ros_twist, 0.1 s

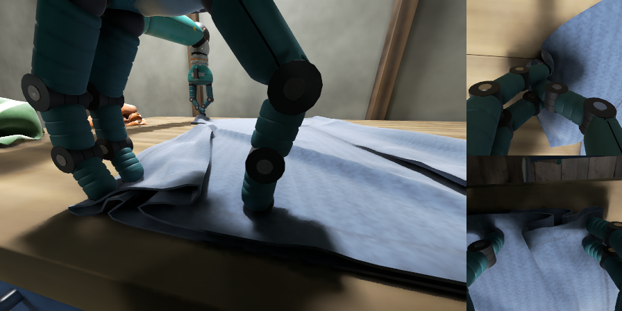R 236 106 838, -1 0 -100, -21 98 1, 78, tips 0 -48 146, 12 47 147, -12 47 147. L 675 404 861, 0 1 -100, 22 -97 -1, 0, tips 0 -4 140, 12 -4 146, -12 9 140. Base. Head 25 18. Camera 171 39 879, 86 40 -31, 42 -91 0

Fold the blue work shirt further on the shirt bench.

right_twist: {linear: {x: 0.000, y: 0.000, z: 0.000}, angular: {x: 0.00, y: 0.00, z: 0.00}}
right_gripper: {position: 0.082}
right_thumb: {thumb_x: 0.000, thumb_y: -0.034, thumb_z: 0.000}
right_index: {index_x: 0.000, index_y: 0.032, index_z: -0.001}
right_middle: {middle_x: 0.000, middle_y: 0.033, middle_z: -0.002}
left_twist: {linear: {x: 0.000, y: 0.000, z: 0.000}, angular: {x: 0.00, y: 0.00, z: 0.00}}
left_gripper: {position: 0.000}
left_thumb: {thumb_x: 0.000, thumb_y: 0.000, thumb_z: 0.000}
left_index: {index_x: 0.000, index_y: 0.000, index_z: 0.000}
left_middle: {middle_x: 0.000, middle_y: 0.000, middle_z: 0.000}
cmd_vel: {linear: {x: 0.000, y: 0.000}, angular: {z: 0.00}}
head: {pan: 0.00, tilt: 0.00}
